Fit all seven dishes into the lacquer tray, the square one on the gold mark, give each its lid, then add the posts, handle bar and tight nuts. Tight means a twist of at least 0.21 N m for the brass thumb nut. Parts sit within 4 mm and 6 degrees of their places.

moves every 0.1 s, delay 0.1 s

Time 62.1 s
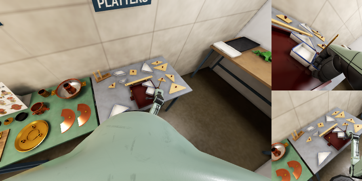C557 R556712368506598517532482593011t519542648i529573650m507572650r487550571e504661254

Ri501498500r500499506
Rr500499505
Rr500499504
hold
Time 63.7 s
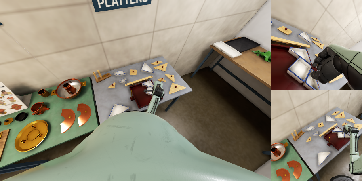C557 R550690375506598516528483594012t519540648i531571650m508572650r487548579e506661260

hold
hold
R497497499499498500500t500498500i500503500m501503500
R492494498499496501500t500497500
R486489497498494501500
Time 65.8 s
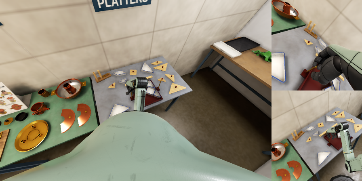C557 R490669355505600494446508584018t519537648i531574650m508575650r487548580e501660266

R460500482497483499500
R460503483497483499500
R460509484497483498500
R461517483497483498500
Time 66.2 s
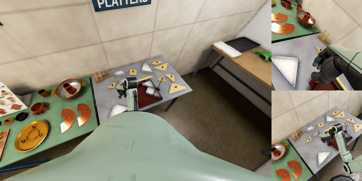C557 R472670347510599492427513567018t519537648i531574650m508575650r487548580e498660266

R463523483497484498500
R467528483497484497500
R469531483498484497500
R468532484498484497500
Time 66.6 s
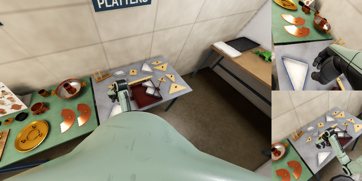C557 R458677341516598491415519549018t519537648i531574650m508575650r487548580e495660264

R467531485498485497500
R472533488499488498500
R481535492500491499500
R491532496
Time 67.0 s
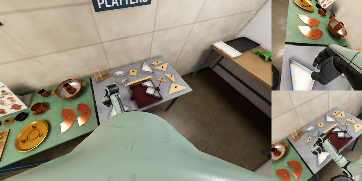C557 R443693334525597493407526525018t519537648i531574650m508575650r487548580e492660261

R498526498500499501500
R501519499
R500513500
R499507500
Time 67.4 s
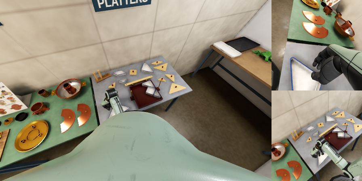C557 R441704333526596493406527521018t519537648i531574650m508575650r487548580e493661259

R500502500
hold
hold
R499504501
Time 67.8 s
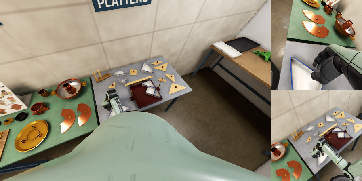C557 R441706333525597494406526522018t519537648i531574650m508575650r487548580e493661258

R498509501
R499512501
R501514501
R501513502
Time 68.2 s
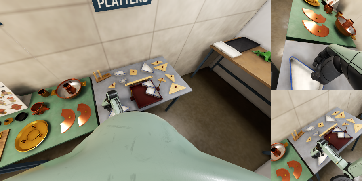C557 R441710333525597493406526522018t519537648i531574650m508575650r487548580e493661258

R501512502
R500510502
R500508501
R500504501
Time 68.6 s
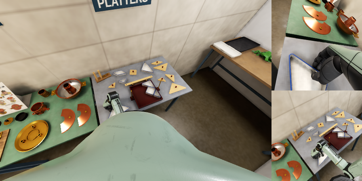C557 R441715334525597493406526522018t519537648i531574650m508575650r487548580e493661258

R500502500
hold
hold
Rt500501500i500499500m500498500
Rt500504500i500496500m500495500
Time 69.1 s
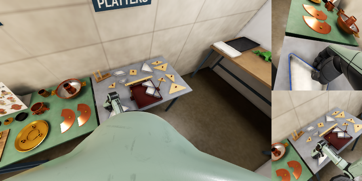C557 R441716334525597494406526522018t519537648i531574650m508575650r487548580e493661258

Rm500495500
Rt500504500i500496500m500495500
Rt500504500i500496500m500495500
Ri500496500m500495500
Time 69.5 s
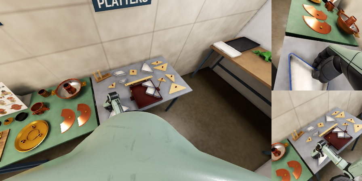C557 R441716334525597494406526522009t519542648i531570650m508569650r487548580e494661258

Rt500499500i500496500m500495500
Ri500496500m500496500
Ri500495500
Rt501508498i499498499m499497498
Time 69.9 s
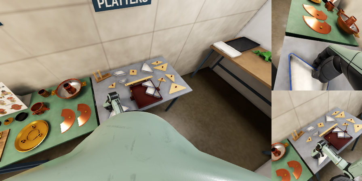C557 R441716334525597494406526522004t519541649i531565650m508564650r487548580e494661258

Rt502521493i498493496m499491494r500500497
Rt504532487i497488493m498486491r500500496
R500499500t504532486i497486493m498484491
Rr500500497
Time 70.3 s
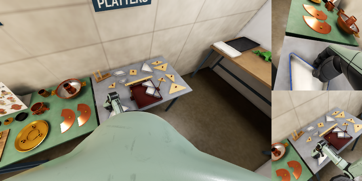C557 R441717334525597494406526522000t519545648i530563648m507563649r487548576e493661258

Ri497487494r500500497
Rr500500497
Rr500501497
Rr500501497
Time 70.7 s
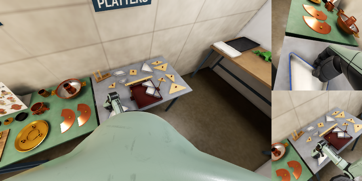C557 R441716334525597494406525522000t520545648i529562648m511563649r487549573e494661258

hold
Rr500501497
hold
hold
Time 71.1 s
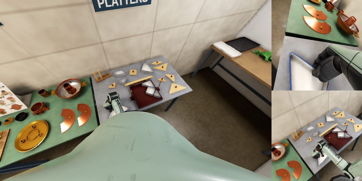C557 R441716334525597494406525522000t520545648i529562648m511563649r487550570e494661258

R500498500i498488495r500502499
hold
R500499500
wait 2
R500497500500500499500
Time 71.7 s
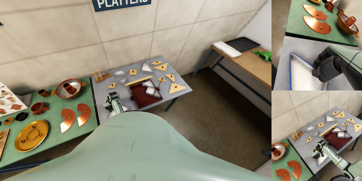C557 R441716334525597494406525522000t520545648i529563649m511563649r487552568e494661258

R500494500500500498500t502531486m495483490
R499490500499500497500
R498487500499500496500
R498483500499500495500
